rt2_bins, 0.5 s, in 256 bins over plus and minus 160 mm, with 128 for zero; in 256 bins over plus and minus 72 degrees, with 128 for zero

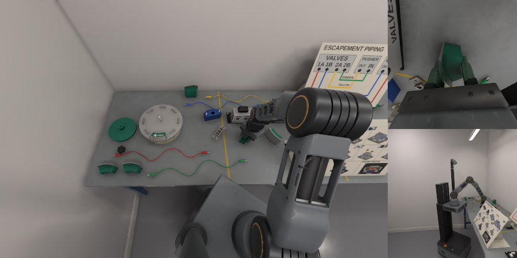R 446 183 35, 0 0 -100, -34 -94 0, 35. Base. Head 35 60. Camera -6 205 734, 41 29 -87, 57 -82 0

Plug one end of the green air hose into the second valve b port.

0 128 128 126 128 128 128 121 128 128 128 128 128
